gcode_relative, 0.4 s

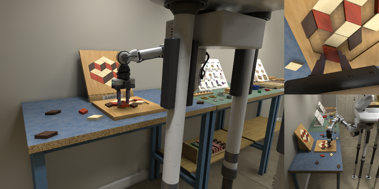R 593 60 54, 0 0 -100, 0 -100 0, 37. Base. Camera -232 492 300, 81 -54 -21, -55 -84 2

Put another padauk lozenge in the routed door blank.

G91 G1 X1.1 Y0.9 Z-7.3 A0.0 B0.0 C0.0 S27.2
